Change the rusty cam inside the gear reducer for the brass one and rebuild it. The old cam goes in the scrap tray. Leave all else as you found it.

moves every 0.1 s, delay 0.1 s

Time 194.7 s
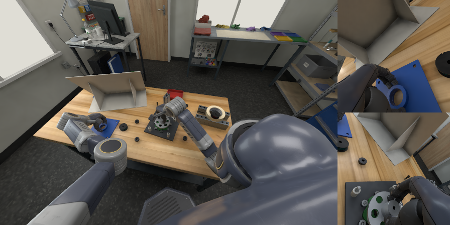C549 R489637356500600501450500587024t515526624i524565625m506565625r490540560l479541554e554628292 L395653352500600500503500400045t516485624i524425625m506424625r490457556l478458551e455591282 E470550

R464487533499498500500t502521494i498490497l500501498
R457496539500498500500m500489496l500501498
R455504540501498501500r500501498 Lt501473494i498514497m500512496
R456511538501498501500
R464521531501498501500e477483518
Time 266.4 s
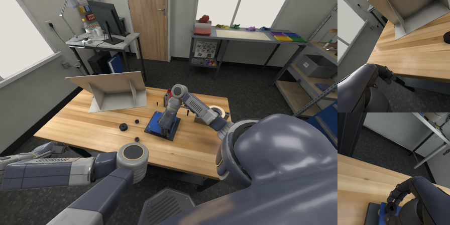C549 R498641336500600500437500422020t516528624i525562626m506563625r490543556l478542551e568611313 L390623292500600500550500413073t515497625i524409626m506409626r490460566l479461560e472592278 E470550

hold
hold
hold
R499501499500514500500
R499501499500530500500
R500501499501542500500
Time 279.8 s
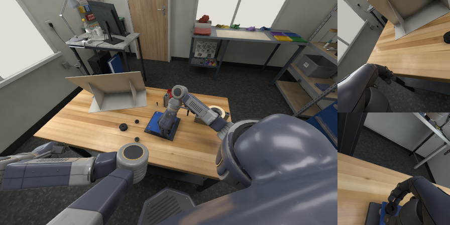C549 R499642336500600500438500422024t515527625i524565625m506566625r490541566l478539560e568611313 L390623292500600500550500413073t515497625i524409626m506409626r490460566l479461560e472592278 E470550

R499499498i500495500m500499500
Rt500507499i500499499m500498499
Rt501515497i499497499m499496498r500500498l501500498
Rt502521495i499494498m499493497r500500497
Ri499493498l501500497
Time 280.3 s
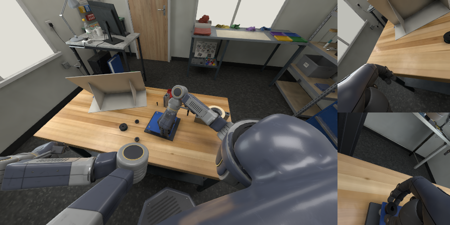C549 R498642336500600500438500422021t515527625i524563625m506564625r490541565l479539559e568611313 L390623292500600500550500413073t515497625i524409626m506409626r490460566l479461560e472592278 E470550

Rt502519494i499492497m500491496r500500497
Rr500500497l501500498e493507496
Rm500492497l501500498e486514492
Rr500500497l500500498e484515491
Re483513492
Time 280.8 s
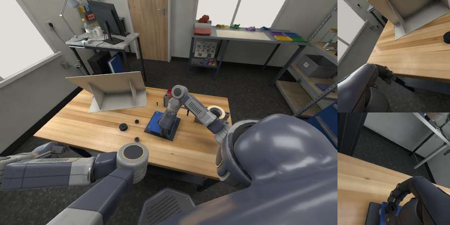C549 R498642336500600500438500422020t515528624i524563625m506563625r490540561l479539555e565614311 L390623292500600500550500413073t515497625i524409626m506409626r490460566l479461560e472592278 E470550

R499499498500508500500r500501497l500500498
R499499498500527500500
R499499498501545500500
R499499498501554500500t502519495r500501498l500501499
R499499499500558500500
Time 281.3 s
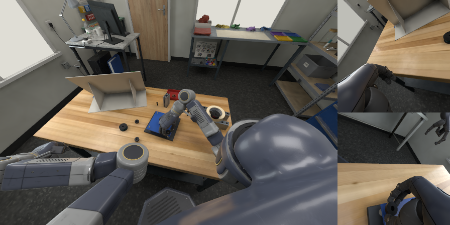C549 R498642336500600500409500459020t515528624i524563625m506563625r490541558l479539553e561623298 L390623292500600500550500413073t515497625i524409626m506409626r490460566l479461560e472592278 E470550

R499499499500559500500
R499499499500559500500r499502499l500501499
R499499500500559500500
R499499500500559500500
R500499500500558499500e461494452
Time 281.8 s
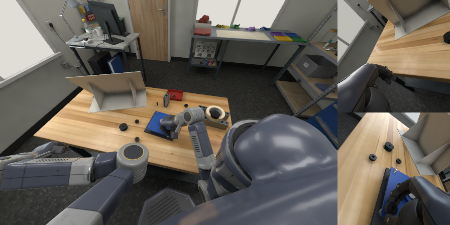C549 R498643337500600499422500562020t514528625i524562625m506563625r490543556l478541551e542633265 L390623292500600500550500413073t515497625i524409626m506409626r490460566l479461560e472592279 E470550

R500499499501555499500
R501498499501549500500
R501498499501543500500
R501499499501541500500e490500507
R501500499501542499500t504518495i498491498m500490496
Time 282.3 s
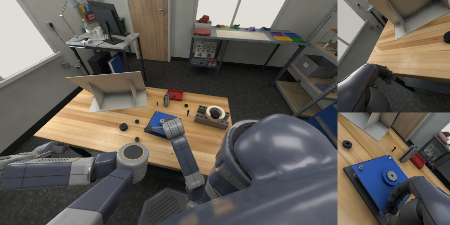C549 R499643336500600499503501600020t514529624i524563625m506564626r489543556l478541551e530631251 L390623292500600500550500413073t515497625i524409626m506409626r490460566l479461560e472592279 E470550

R501499499500544499500
R501499499500548500500
R500499499500553500500e435472504
R500498499501541500500e457480512
R501498500501519500500
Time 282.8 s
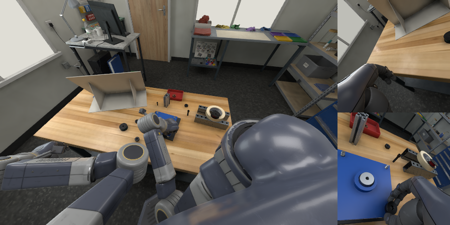C549 R499642337500600500580500561020t516529625i524564626m507564626r489543556l478541551e503622250 L390623292500600500550500413073t515497625i524409626m506409626r490460566l479461560e472592279 E470550

R501499499500504500500
hold
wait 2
R501498499
hold
R501498499
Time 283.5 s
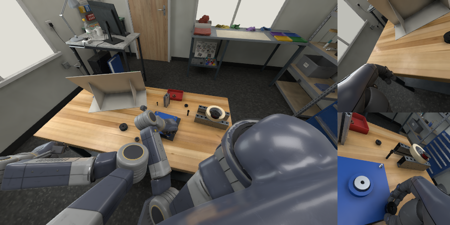C549 R499642336500600500584500554020t516528625i524563626m507564625r489543556l478541551e499620252 L390623292501600500550500413073t515497625i524409626m506409626r490460566l479461560e472592279 E470550

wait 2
R501498499500499500500t501513497i499494498m499494498
R501498499500497500500t500504499i500498499m500498499
R501498499500488500500t500499500i500501500m500501500e504500492
R500498499500477500500t500498500i500502500m501502500e507499483
R500499499500464500500t500497500i500503500m500504500e522507481
R501501499500453500500t500496500i500505500m500504500
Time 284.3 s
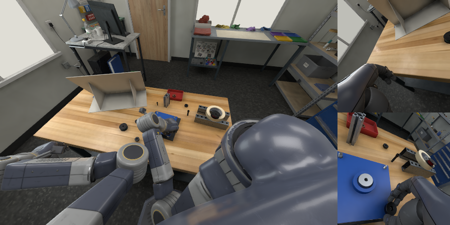C549 R499642337500600500573500569024t516526625i524565626m507565626r489543556l478541551e501620248 L390623292501600500550500413073t515497625i524409626m506409626r490460566l479461560e472592279 E470550

R501501499500447500500t499496500i500505500m500505500r500499502l501499504
R500499500500446500500t499498500m500503500r500498506l500499503
R500498500500446500500r500499504l501498506
R500499499500446501500r500498506e528509516
R499499499500446501500t500501500r500499505l501499504
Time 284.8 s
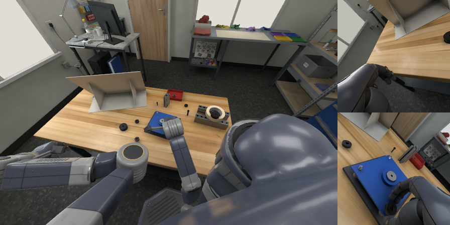C549 R499642337501600500485500599034t515522625i524571626m507571626r490542560l478540555e526630248 L390623292501600500550500413073t515497625i524409626m506409626r490460566l479461560e472592279 E470550

R499500499500447500500r501498503
R501501498500446500500r500500502
R502501498499446500500l500500501e555499557
R502501498498446500500
R503502497498447500500
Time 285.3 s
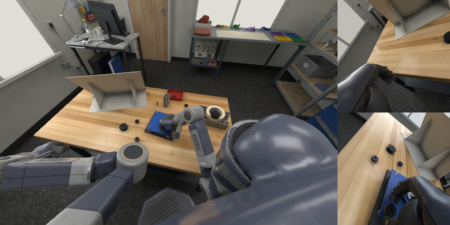C549 R498642337500600502408500538034t515522625i524571626m507571626r490540565l479539559e548633271 L390623293501600500550500413073t515497625i524409626m506409626r490460566l479461560e472592279 E470550

R502502497498447500500
R502501498499447499500
R501500498499446500500e521463562
R501501498499450500500e521454561
R503501499499470500500
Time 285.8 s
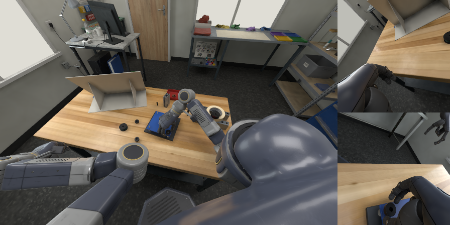C549 R498642336500600501419500441033t515523625i524571626m507571626r490540566l478539560e565619303 L390623292500600500550500413073t515497625i524409626m506409626r490460566l479461560e472592279 E470550

R502500499499490500500e503488513
hold
hold
hold
hold
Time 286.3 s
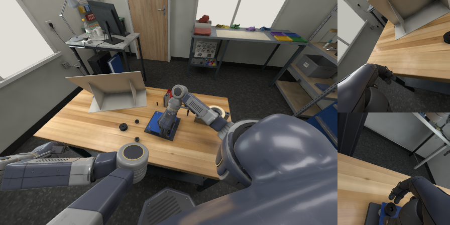C549 R498642336499600500438500421033t515523625i524571626m507571626r490540566l478539560e568611313 L390623292500600500550500413073t515497625i524409626m506409626r490460566l479461560e472592279 E470550

R500500499
R500501499
hold
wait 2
Rt500507500i500494500m500494500
hold
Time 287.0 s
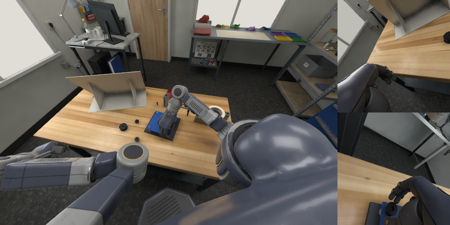C549 R499642336500600500438500422033t515523625i524571626m507571626r490540566l478539560e568611313 L390623292500600500550500413073t515497625i524409626m506409626r490460566l479461560e472592278 E470550

Rt500507500i500494500m500494500
Rt500501499i500493499m500494499
R499499498i500494500m500499500
Rt500507498i500498499m500498499
Rt501515497i499497499m499496498r500500499l501501498
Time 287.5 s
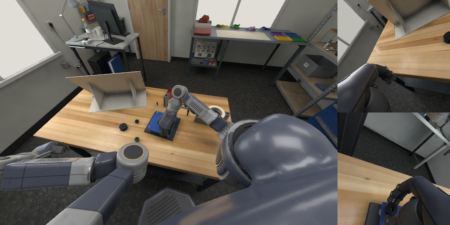C549 R498642336500600500438500422023t515525625i524562626m507564626r490540566l478539560e568611313 L390623292500600500550500413073t515497625i524409626m506409626r490460566l479461560e472592279 E470550

Rt501519496i499496498m499494498r500500497
Rt501517496l501500497e503494504
Rt501518495i499493498m500493497r500500497l501500497e509487508
Rt502519495i498492498m500492497r500500497e512481511
Rt502520494l500500498e513479512
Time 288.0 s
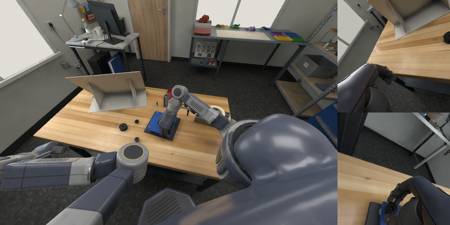C549 R498642336500600500438500422021t515528625i524563625m506564625r490540562l479539556e570608314 L390623292500600500550500413073t515497625i524409626m506409626r490460566l479461560e472592278 E470550

R499499498500505500500t502521494m500491497r500500497l500500498e514482507
R499499498500523500500l500500498e518498488
R499499498500542500500r500501497l500501498
R500500499500553500500
R499500499500557500500e514526448
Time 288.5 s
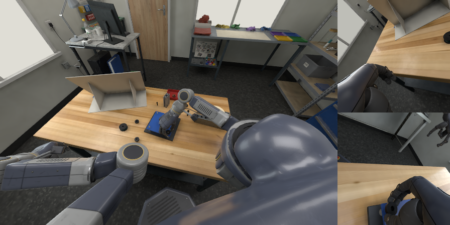C549 R498642336500600500411500455020t515528625i523563626m506564626r490541558l478540553e580605310 L390623292500600500550500413073t515497625i524409626m506409626r490460566l479461560e472592278 E470550

R499500499501558500500i499492497r500501499l500501498
R499500499501557500500
R499500499500554500500
R500499500500550500500m499491496r500501499e478523467
R500499500500549499500
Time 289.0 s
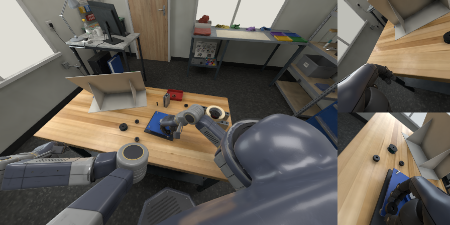C549 R498642336500600500416500555020t514528625i524563625m506564626r490542557l478541551e580620283 L390623292500600500550500413073t515497625i524409626m506409626r490460566l479461560e471592279 E470550

R500499500500551499500
R500499500501549500500e458520487
R501498500501542500500
R501498500501537499500
R501499500501535499500
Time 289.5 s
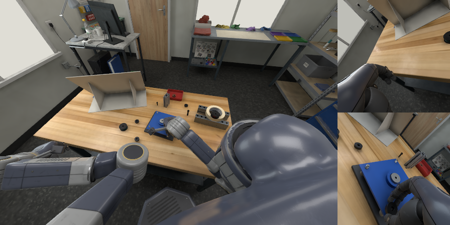C549 R498642337499600500486500599020t514528625i524562625m506564625r490542556l478541551e561630273 L390623293500600500550500413073t515497625i524409626m506409626r490460566l479461560e472592279 E470550

R501499499500534499500e423505458
R502500499500535499500
R502499499500535499500
R502499498500540499500e431482482
R502500498499550499500
